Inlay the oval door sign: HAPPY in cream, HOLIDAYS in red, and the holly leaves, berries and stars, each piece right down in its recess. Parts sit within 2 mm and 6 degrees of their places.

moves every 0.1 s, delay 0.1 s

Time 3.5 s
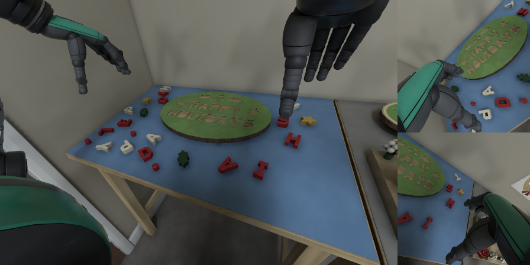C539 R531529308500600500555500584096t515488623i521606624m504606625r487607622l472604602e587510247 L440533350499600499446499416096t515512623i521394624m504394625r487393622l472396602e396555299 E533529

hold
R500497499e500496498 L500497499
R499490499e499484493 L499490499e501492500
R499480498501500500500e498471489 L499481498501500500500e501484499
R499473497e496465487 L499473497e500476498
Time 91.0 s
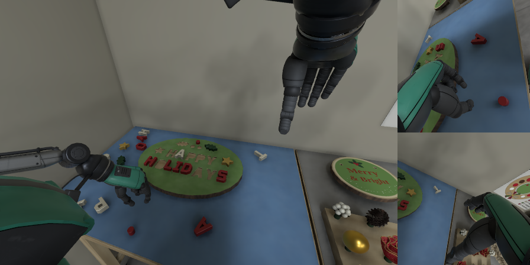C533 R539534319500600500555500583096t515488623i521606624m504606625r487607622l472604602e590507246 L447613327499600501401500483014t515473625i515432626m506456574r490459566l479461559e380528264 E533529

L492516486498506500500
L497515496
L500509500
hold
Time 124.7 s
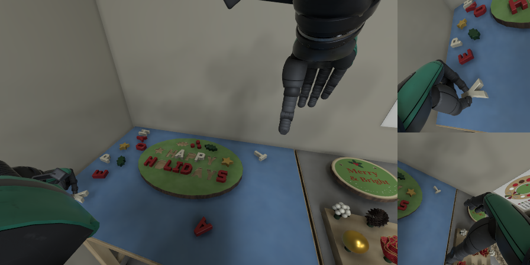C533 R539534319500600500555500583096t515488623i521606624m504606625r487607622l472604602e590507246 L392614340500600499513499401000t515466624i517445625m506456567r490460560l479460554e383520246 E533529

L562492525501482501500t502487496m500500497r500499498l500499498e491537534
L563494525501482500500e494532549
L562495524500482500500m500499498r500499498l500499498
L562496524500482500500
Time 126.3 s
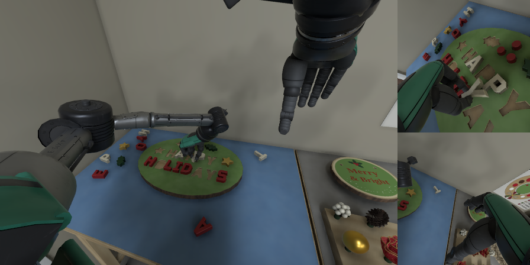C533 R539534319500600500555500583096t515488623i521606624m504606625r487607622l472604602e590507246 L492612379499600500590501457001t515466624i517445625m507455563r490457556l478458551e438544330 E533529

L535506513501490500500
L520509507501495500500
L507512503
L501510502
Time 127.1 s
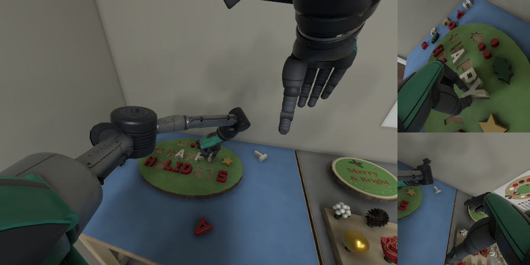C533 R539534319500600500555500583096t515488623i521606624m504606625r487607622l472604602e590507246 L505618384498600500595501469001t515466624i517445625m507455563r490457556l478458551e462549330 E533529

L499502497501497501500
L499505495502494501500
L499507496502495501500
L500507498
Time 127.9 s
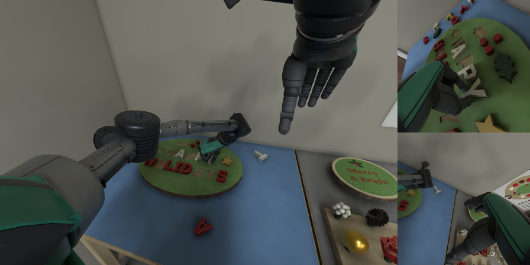C533 R539534319500600500555500583096t515488623i521606624m504606625r487607622l472604602e590507246 L504622383497600502597503474001t515466624i517445625m507455563r490457556l478458551e463551329 E533529

hold
Lt501494499i500506498
Lt499500500i500501500
Lt500501500i500499500
Lt500501500i500498500
Lt500502500i500498500
Lt500503500i500497500
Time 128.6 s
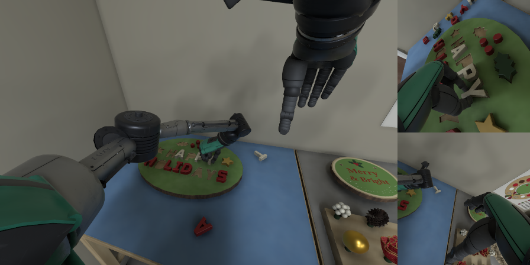C533 R539534319500600500555500583096t515488623i521606624m504606625r487607622l472604602e590507246 L505622383497600502597503474003t515467624i516443626m507455563r490457556l478458551e463552329 E533529

Lt500505500i500497500
Lt501505500
Lt501505500
hold
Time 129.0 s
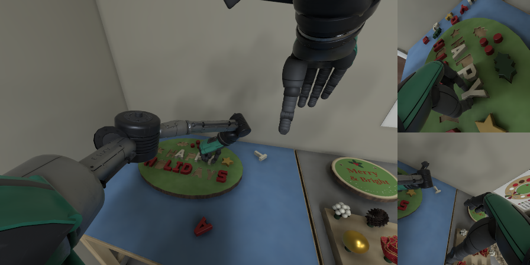C533 R539534319500600500555500583096t515488623i521606624m504606625r487607622l472604602e590507246 L505622383497600502597503474009t516471624i517440626m507455563r490457556l478458551e463552329 E533529

L500494500
L500484500
L494477499t499499500i499497499m500501503r500502502l500501502
L485477498500499500500t499497501i499497500m500500504r500501504l500501503e480486504
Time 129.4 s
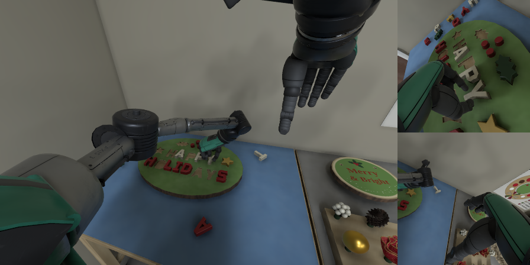C533 R539534319500600500555500583096t515488623i521606624m504606625r487607622l472604602e590507246 L504618383497600502597503474011t516473624i516440626m507455563r490457556l478458551e462550329 E533529

L467482496501497500500m500503506r500502507l501502505e463487503
L447489494503495499500t500497500m500501506l501501503e444490500
L433495492504494499500m500500504r500500504e432493494
L428497491504494499500m500499504r500500502l500500502e432494488
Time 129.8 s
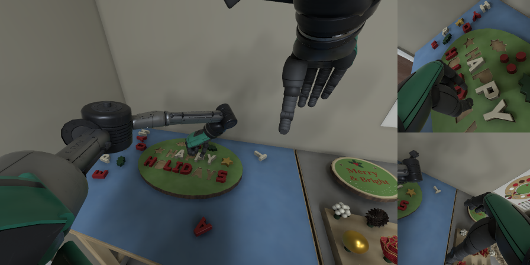C533 R539534319500600500555500583096t515488623i521606624m504606625r487607622l472604602e590507246 L489612381498600505598503479008t515470625i516436626m507458570r490459562l478460556e448546331 E533529

L428496491503494499500m500499503r500500502e435494482
L428496491503494499500r500500502e439494477
L429496491503494499500m499500502r500500502l500500501e444494473
L430494491504494500500
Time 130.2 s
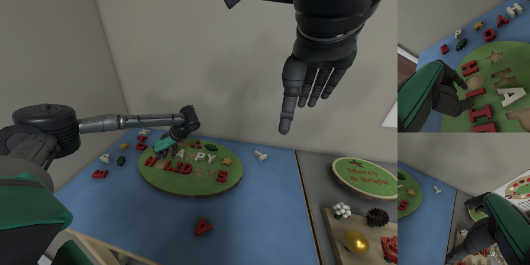C533 R539534319500600500555500583096t515488623i521606624m504606625r487607622l472604602e590507246 L460610378499599510599502487008t515469624i516436626m507456573r490459565l478460558e421543324 E533529

L430493491504494500500m500500501r500501501l501500501
L429492491504494500500
L429491491504494499500
L430491491504494500500l500501501
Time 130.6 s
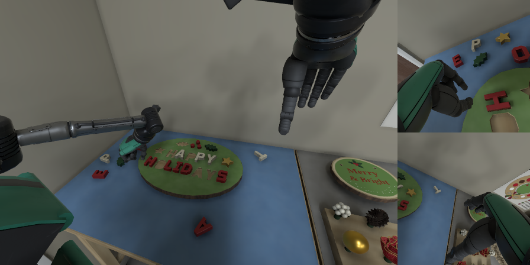C533 R539534319500600500555500583096t515488623i521606624m504606625r487607622l472604602e590507246 L428607374499599517600501496008t515469624i516436626m507457574r490460566l479460559e397540306 E533529

L430491491504494500500
L430491492504494500500e473496457
L430491492504494500500e478499459
L430492491504494500500
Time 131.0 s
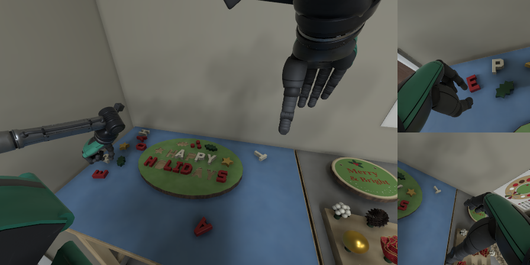C533 R539534319500600500555500583096t515488623i521606624m504606625r487607622l472604602e590507246 L403604372498598522600501503008t515469624i516436626m507457574r490460566l478461560e388539293 E533529

L431491491505495500500
L434492491504495500500
L445492493504495501500
L461494495
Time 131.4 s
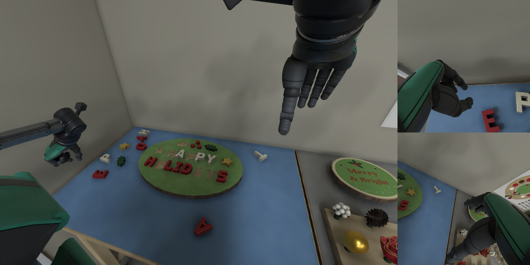C533 R539534319500600500555500583096t515488623i521606624m504606625r487607622l472604602e590507246 L376601368497596526599500510008t515469624i516436626m507457574r490460566l478461560e382538278 E533529

L478497497502498501500
L491499499
hold
L500500500500500500500
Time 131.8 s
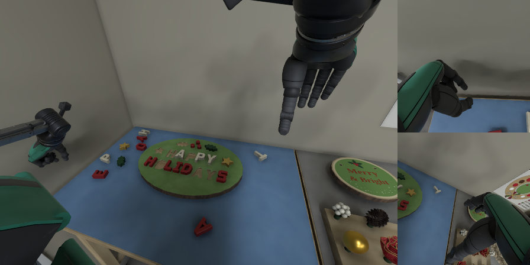C533 R539534319500600500555500583096t515488623i521606624m504606625r487607622l472604602e590507246 L368600367496596529599501513008t515469624i516436626m507457574r490460566l478461560e381537274 E533529

hold
B500500499
B500503492
L501499500 B498507479
B497513464
B496517450
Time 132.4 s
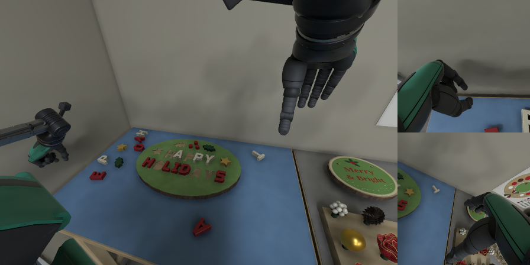C533 R539534319500600500555500583096t515488623i521606624m504606625r487607622l472604602e590507247 L368599367496596529599501513008t515469624i516436626m507457574r490460566l478461560e381537274 E533529

B495521438
L499501501 B494524429
B494526423
B494527421
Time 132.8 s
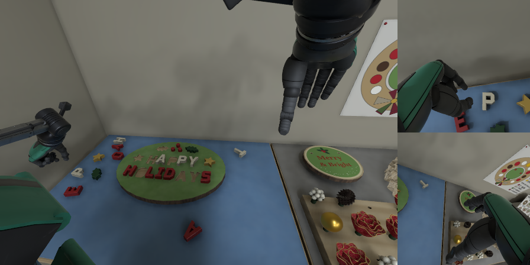C533 R539534319500600500555500583096t515488623i521606624m504606625r487607622l472604602e590507246 L368600367496596529599500513008t515469624i516436626m507457574r490460566l478461560e381537274 E533529

B494526423
B495525428
B495522437
B496518448
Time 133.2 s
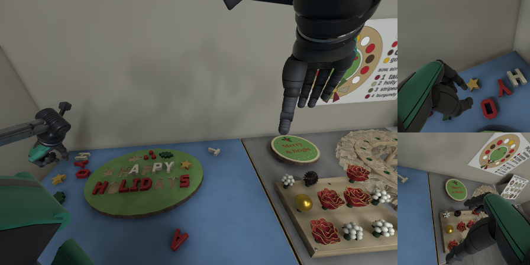C533 R539534319500600500555500583096t515488623i521606624m504606625r487607622l472604602e591507246 L368600367496596529599500513008t515469624i516436626m507457574r490460566l478461560e381537274 E533529

B497512462
B498507478
hold
hold
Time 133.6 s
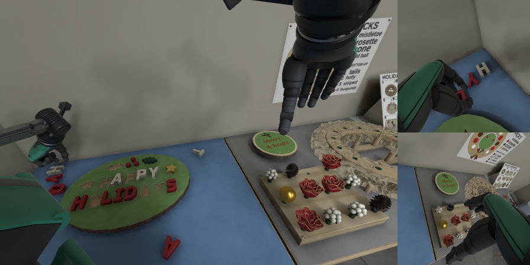C533 R539534319500600500555500583096t515488623i521606624m504606625r487607622l472604602e591507246 L368600367496596528599501513008t515469624i516436626m507457574r490460566l478461560e381537274 E533529

hold
hold
hold
E507503
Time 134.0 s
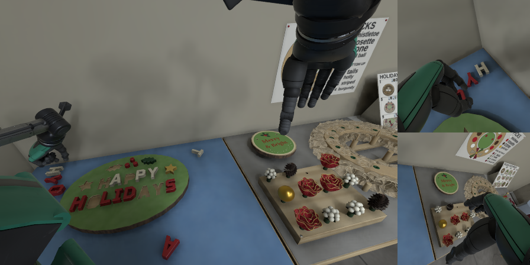C533 R539534319500600500555500583096t515488623i521606624m504606625r487607622l472604602e590507246 L368600367496596529599501513008t515469624i516436626m507457574r490460566l478461560e381537274 E533529

E529514
E562529
E595545
E616554
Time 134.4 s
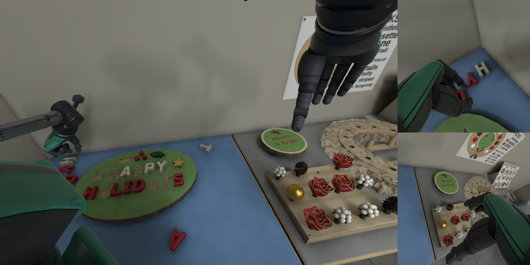C535 R547533315500600500562500578096t515488623i521606624m504606625r487607622l472604602e592507239 L381599379498596529600501504008t515469624i516436626m507457574r490460566l478461560e386537284 E538532

E617555
E598546
E563530
hold
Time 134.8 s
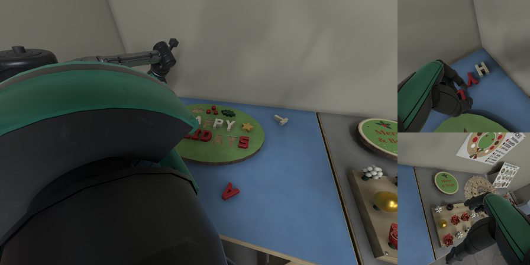C546 R581530287500600500591500543096t515488623i521606624m504606625r487607622l472604602e587503199 L460595418511596527591501460008t515469624i516436626m507457574r490460566l478461560e422533331 E565544

hold
hold
hold
hold
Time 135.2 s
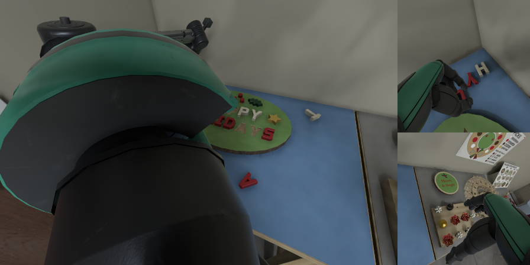C548 R587529279500600500595500532096t515488623i521606624m504606625r487607622l472604602e583502190 L481594422514596525586501450008t515469624i516436626m507457574r490460566l478461560e434532340 E571547

hold
L495504507t499503500i499498499
L489510516t499509500i499492499
L479520530t500514500i500487500
L473526541t500517500i500483500
L469528546t500516500i500484500
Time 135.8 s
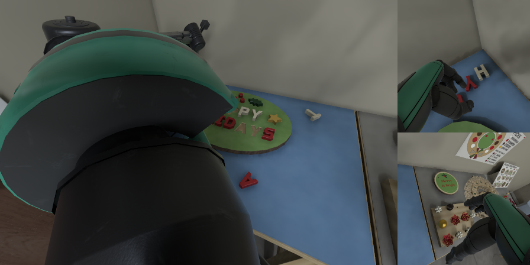C548 R587529279500600500595500532096t515488623i521606624m504606625r487607622l472604602e583502190 L477598428514596525586500450019t515477624i515429625m507456574r490460566l478461560e436532341 E571547

L470525543
L477520533t500505500
L485515522
L493513510
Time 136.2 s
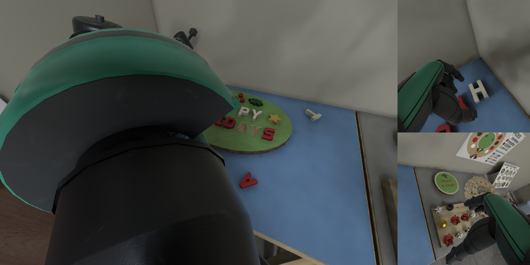C548 R587529279500600500595500532096t515488623i521606624m504606625r487607622l472604602e583502190 L465609444514596524586500449042t515492624i515414625m507456574r490460566l478461560e445534347 E571547

L497512503
L500508500
L500503500
hold
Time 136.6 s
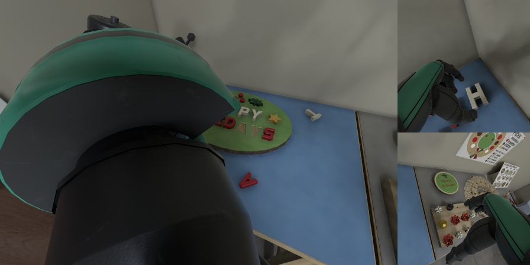C548 R587529279500600500595500532096t515488623i521606624m504606625r487607622l472604602e583502190 L463614447514596525586500449043t515493624i515414625m507456574r490460566l478461560e449535349 E571547

hold
L501505501500501500500
L502511503
L502513502
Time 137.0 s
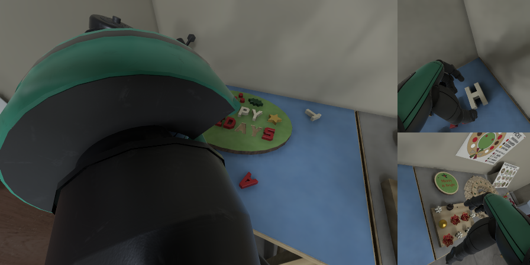C548 R587529279500600500595500532096t515488623i521606624m504606625r487607622l472604602e583502190 L464615448514596525586501449043t515493624i515414625m507456574r490460566l478461560e449535349 E571547

L502512501501500501500
L500509500
L501507500500500500500
L499504499
